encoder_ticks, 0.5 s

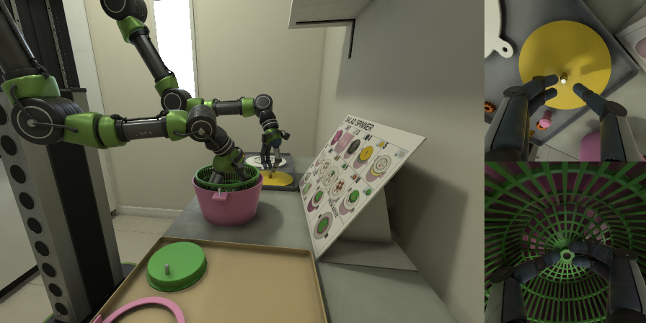R joints -20 9 85 19 -58 150, 543 -18 44, 0 0 -100, -70 -71 0, 12, tips 0 -15 129, 12 13 131, -12 16 131. L joints 8 20 73 33 -73 118, 628 247 62, -2 3 -100, 65 -76 -3, 23, tips 0 21 146, 12 -19 146, -12 -19 146. Torso joints 705. Base. Camera 727 -580 336, -24 93 -29, 97 25 -1
1817,2146,3020,2261,1388,3756,12,0,-15,129,12,13,131,-12,16,131,2142,2280,2875,2424,1214,3389,23,0,21,146,12,-19,146,-12,-19,146,705,0,0,2048

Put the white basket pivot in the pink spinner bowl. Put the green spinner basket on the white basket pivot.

1818,2146,3011,2264,1397,3751,0,0,-12,128,12,10,130,-12,9,127,2142,2280,2875,2424,1214,3389,23,0,20,145,12,-18,146,-12,-19,146,705,0,0,2048
